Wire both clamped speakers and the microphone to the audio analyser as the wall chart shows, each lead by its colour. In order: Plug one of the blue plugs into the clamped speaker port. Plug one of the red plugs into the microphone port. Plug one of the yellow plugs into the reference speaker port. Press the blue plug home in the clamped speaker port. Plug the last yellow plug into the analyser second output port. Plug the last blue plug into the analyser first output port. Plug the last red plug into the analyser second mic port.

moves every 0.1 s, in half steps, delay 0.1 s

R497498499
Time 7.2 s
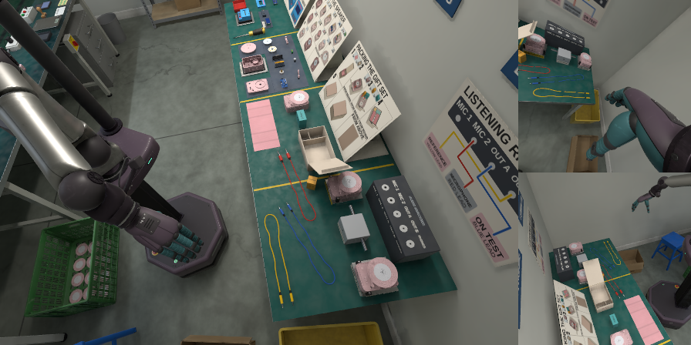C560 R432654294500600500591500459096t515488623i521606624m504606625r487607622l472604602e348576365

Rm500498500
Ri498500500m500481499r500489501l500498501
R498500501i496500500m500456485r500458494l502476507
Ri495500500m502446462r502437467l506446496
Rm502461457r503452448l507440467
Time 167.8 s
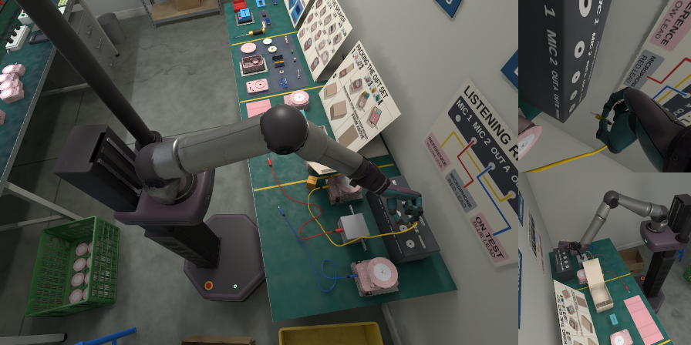C560 R591698308521530407596512526000t519536607i521554608m507545563r490543556l478542551e500608333

R510506508489490509500
R506504506493492507500
R504502502495496503500t502509495
hold
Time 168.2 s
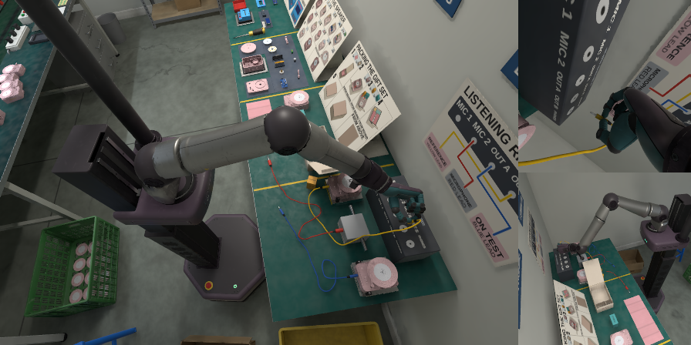C560 R593699309525526407593519530000t519536607i521554608m507545563r490543556l478542551e500609334

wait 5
R496498498
hold
hold
R498498497
hold
hold
R499500498499498498500
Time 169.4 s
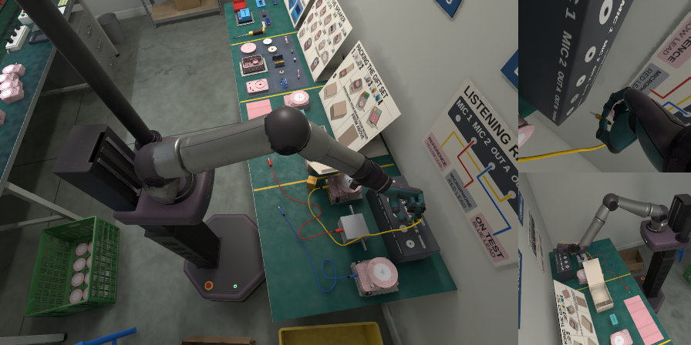C560 R593699309525525406593520530000t519536607i521554608m507545563r490543556l478542551e500609334

R499500498498496497500
R498502497498494494500
R498504497497492492500
R498508497496490491500
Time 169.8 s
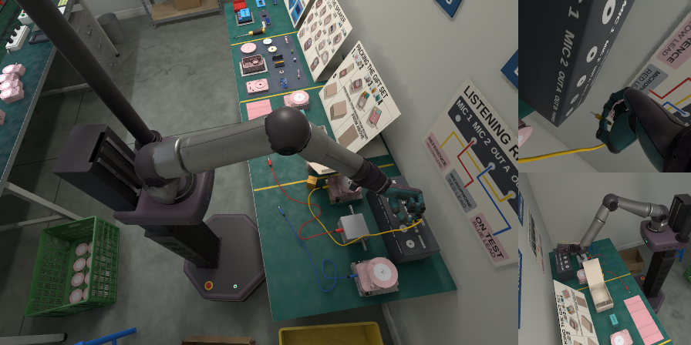C560 R593700309529523407593517533000t519536607i521554608m507545563r490543556l478542551e501610334

R496510498496488491500
R497510499498488489500
R497510499498488489500
R496514498498490489500
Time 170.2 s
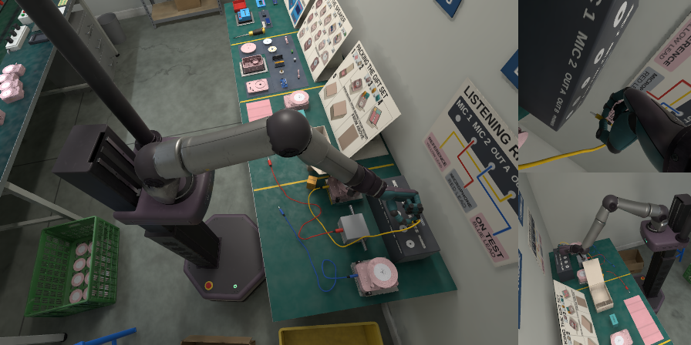C560 R594701309536520409591513538000t519536607i521554608m507545563r490543556l478542551e501611334

R496518498497490492500
R496520498497490492500
R497520499497490492500
R496518501498492494500
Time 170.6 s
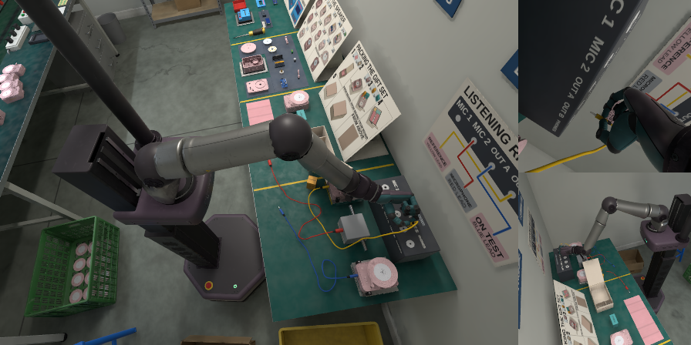C560 R594705309542516411589509544000t519536607i521554608m507545563r490543556l478542551e502614333

R497512499498494494500
R498506497
hold
hold
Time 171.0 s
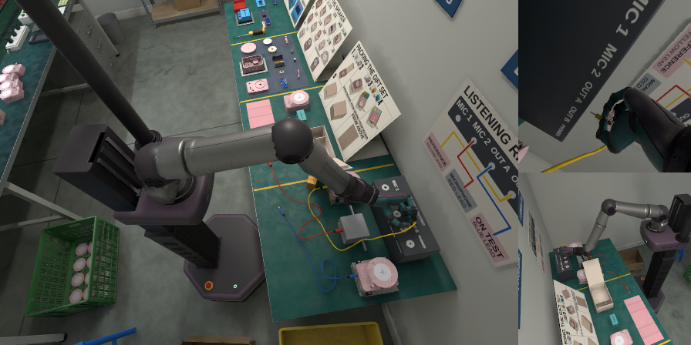C560 R594707309545514412588507547000t519536607i521554608m507545563r490543556l478542551e503617333

R497498499
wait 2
R498500501
R497504502
R497508502
R498508501
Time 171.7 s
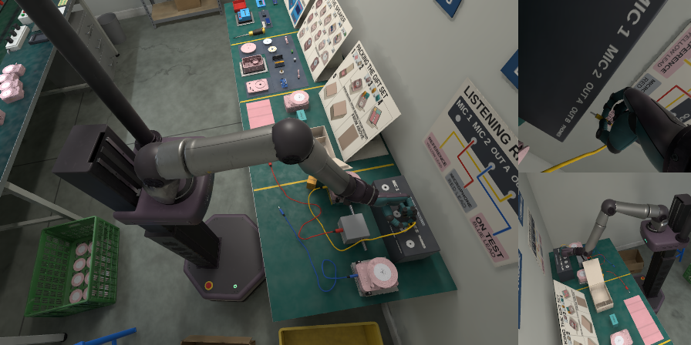C560 R593707310545514412588507547000t519536607i521554608m507545563r490543556l478542551e503618333

R499506498
hold
hold
R497498499
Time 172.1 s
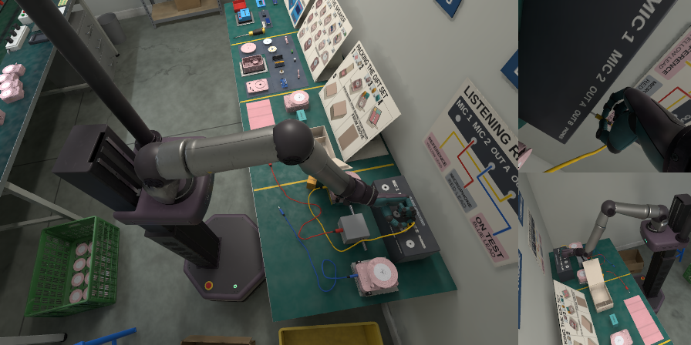C560 R594709310545514412588507547000t519536607i521554608m507545563r490543556l478542551e503619333

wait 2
R497500499
R498502497
hold
R498502497
R496502498
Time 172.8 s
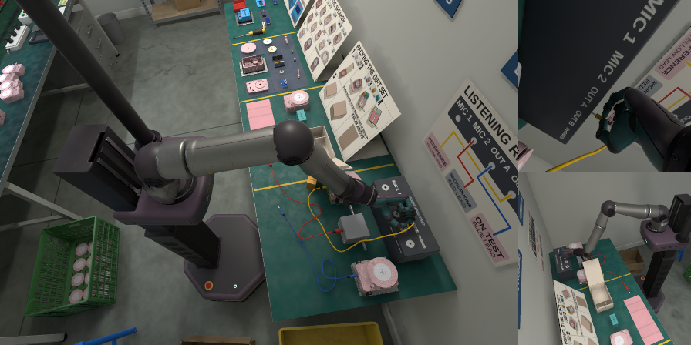C560 R593709310545514412588507547000t519536607i521554608m507545563r490543556l478542551e503620333

R496504498
hold
hold
Rt503510495i501489492
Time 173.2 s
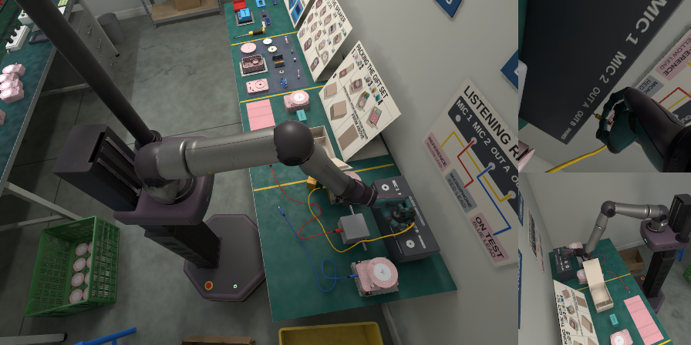C560 R593710310545514412588507547000t519536607i521554608m507545563r490543556l478542551e503620333

Rt503512494i501487491
Ri502489492
hold
Rt501510495i502492494m500500499r499500499
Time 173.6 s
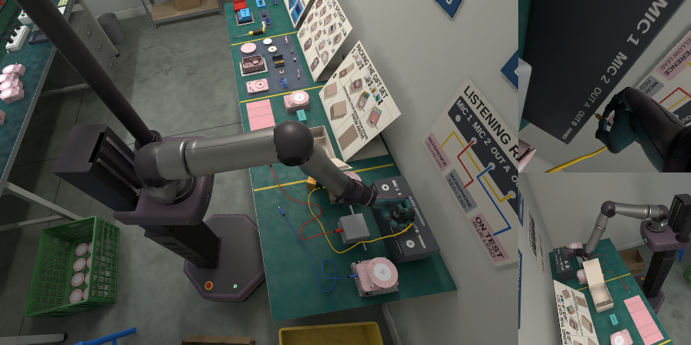C560 R593710309545514412588507547000t521536607i519553608m507545563r490543556l478542551e503620333

hold
Rt501512494i502490493
Rt500509495i501490493
Rt500509496
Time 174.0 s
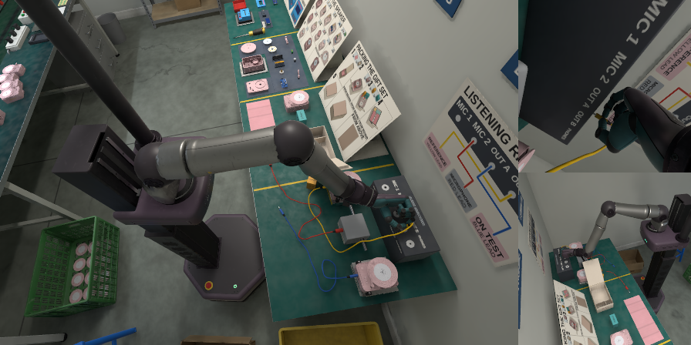C560 R593710310545514412588507547000t521536607i520554608m507545562r489543556l478542551e503620333

hold
Rt501511494i502489493
Rt501509495i502491494
R497500499
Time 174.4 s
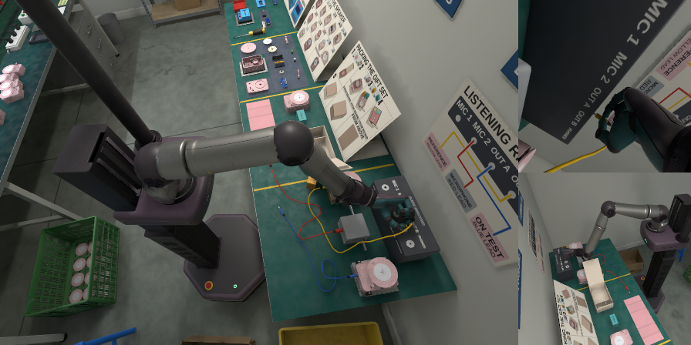C560 R593710310545514412588507547000t521536607i519554608m507545562r489543556l478542551e503620333

Rt500510495i501489492
R494504499507500503500t500512494i501487491m500500501
R494504499512500504500t500514492i502486489
R496502498518500505500t500510495i501490493m500501500
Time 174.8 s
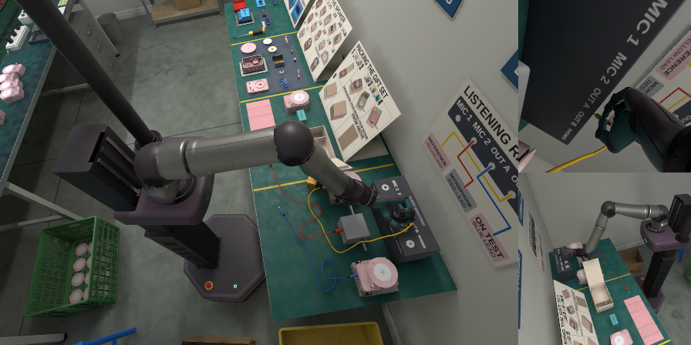C560 R593710310545515412588507547000t521536607i520554608m507545562r489543556l478542551e503620333

R497504499519500507500i502490493
R497504499522500507500t501512494i502487491
R496502501524498508500t501514492i501485489
R497500499524498508500t503516490
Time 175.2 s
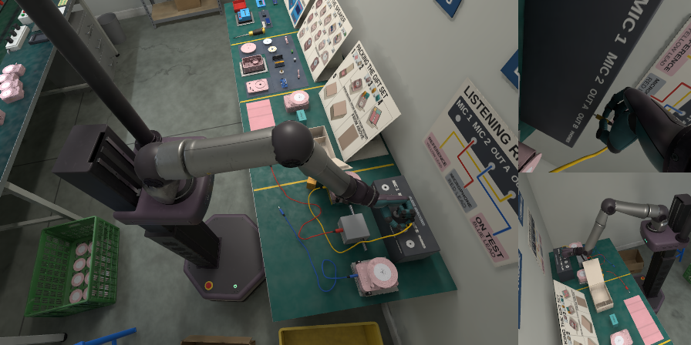C560 R593711310545526414588505547000t519536607i519554608m507546562r489543556l478542551e502617331

R499500498522498507500t503518488i504483487
Rt502517489i503484487
Rt502513493i503488491l500501499
R497498499503500501500t501512493
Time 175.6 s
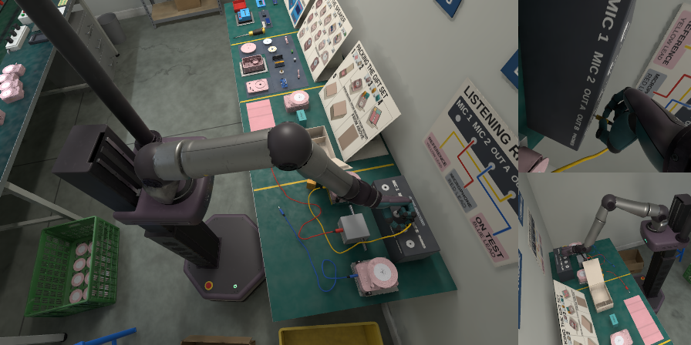C560 R593712310544538419587502548000t520536607i519554608m507546562r489543556l478542551e501613326

Rt502514492i503487490
Rt502516490i504485489l501500501
Rt502512493i503489492l501500500
R498498501t501509495i502491494
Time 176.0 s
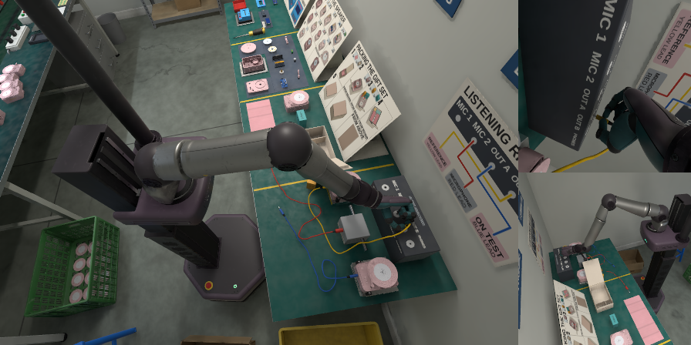C560 R593712310544539419587502548000t520536607i519554608m507546562r489543555l478542550e501613326

hold
hold
Rl500499501
hold
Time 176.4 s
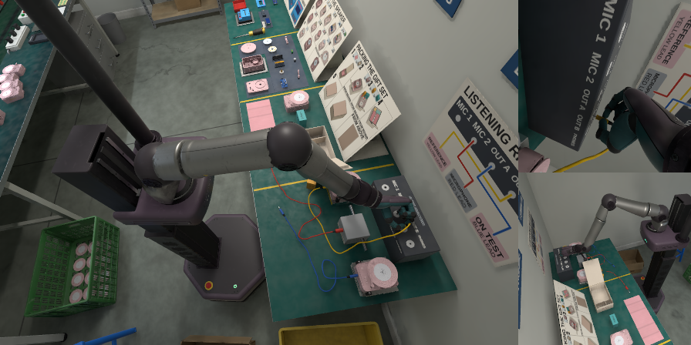C560 R593712310544539419587502548000t520536607i519554608m507546562r489543555l478542551e501613326

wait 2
R500500500
R500502500
R500504500
R499506498t501511494i502489492m500499500
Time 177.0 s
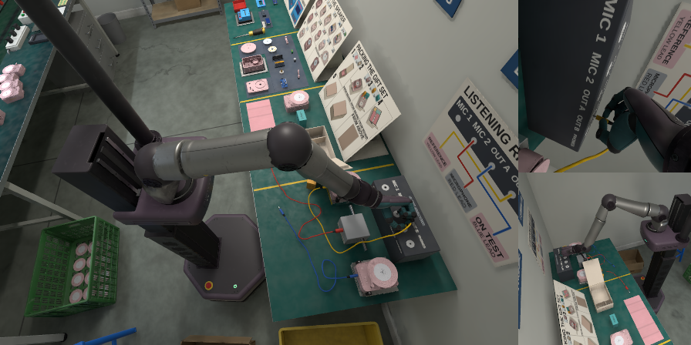C560 R593712310544539419587502548000t519536607i519554608m507546562r489543555l478542551e501613326

R499508498t502513493i503488491
R499510498t502515491i503486489
R497510499t502517490i503484488e502514492
R497512499t503519488i504483486
